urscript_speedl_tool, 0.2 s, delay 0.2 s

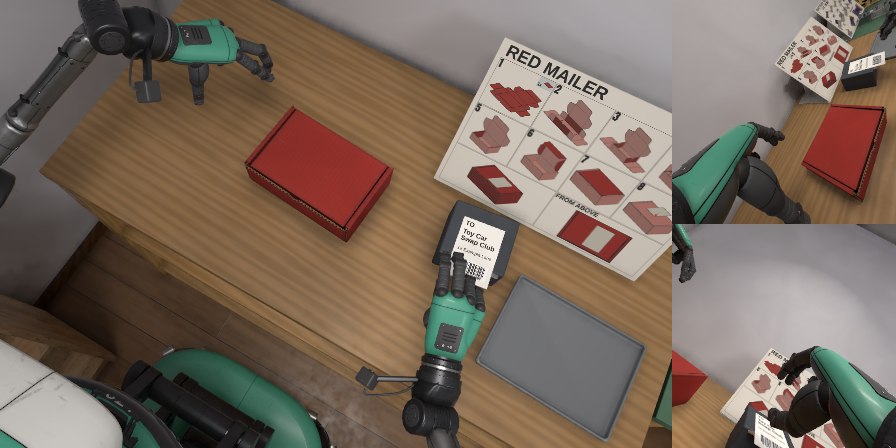R 186 806 213, 20 51 84, 13 -86 49, 40, tips 15 19 124, 23 74 125, 7 74 125, -10 40 66, -22 39 60. L -153 714 493, 13 99 5, -93 14 -35, 96, tips 15 12 123, 24 -106 124, 6 -106 125, -10 -40 66, -21 -39 60. Base. Camera 960, 1 94 34, 100 -2 0

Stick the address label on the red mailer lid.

speedl(in_tool([-0.051, -0.020, -0.026, -0.06, -0.17, 0.05]), a=5) # right
rq_move(149) # right
set_thumb([0.000, 0.000, 0.000]) # right
set_index([0.000, 0.000, 0.000]) # right
set_middle([0.000, 0.000, 0.000]) # right
set_ring([0.000, 0.000, 0.000]) # right
set_little([0.000, 0.000, 0.000]) # right
speedl(in_tool([0.000, 0.000, 0.000, 0.00, 0.00, 0.00]), a=5) # left
rq_move(0) # left
set_thumb([0.000, 0.000, 0.000]) # left
set_index([0.000, 0.000, 0.000]) # left
set_middle([0.000, 0.000, 0.000]) # left
set_ring([0.000, 0.000, 0.000]) # left
set_little([0.000, 0.000, 0.000]) # left
set_base([0.000, 0.000, 0.00])
